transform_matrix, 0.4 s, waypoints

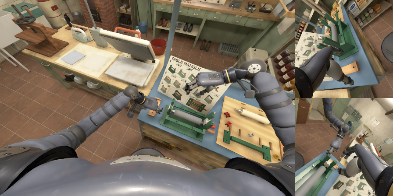R 428 -208 312, 2 26 -97, 8 96 26, 40, tips 15 19 124, 24 75 125, 6 75 125, -10 40 66, -21 39 60. L 409 -1 124, 19 1 -98, 14 99 3, 96, tips 15 12 123, 24 -106 124, 6 -106 126, -10 -40 66, -22 -40 59. Base. Camera 119 4 747, 52 3 -85, 6 -100 0
right matrix: -0.996 0.084 0.021 0.428 0.087 0.963 0.256 -0.208 0.002 0.257 -0.966 0.312; gripper: 0.040; thumb: 0.015 0.019 0.124; index: 0.024 0.075 0.125; middle: 0.006 0.075 0.125; ring: -0.010 0.040 0.066; little: -0.021 0.039 0.060
left matrix: -0.971 0.142 0.190 0.409 0.146 0.989 0.007 -0.001 -0.187 0.034 -0.982 0.124; gripper: 0.096; thumb: 0.015 0.012 0.123; index: 0.024 -0.106 0.124; middle: 0.006 -0.106 0.126; ring: -0.010 -0.040 0.066; little: -0.022 -0.040 0.059
base: 0.000 0.000 0.000

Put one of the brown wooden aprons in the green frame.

left matrix: -0.953 -0.249 0.171 0.408 -0.215 0.956 0.197 0.005 -0.213 0.151 -0.965 0.090; index: 0.023 -0.106 0.124; middle: 0.007 -0.106 0.126; ring: -0.010 -0.041 0.066; little: -0.021 -0.040 0.059
base: 0.000 0.000 0.001
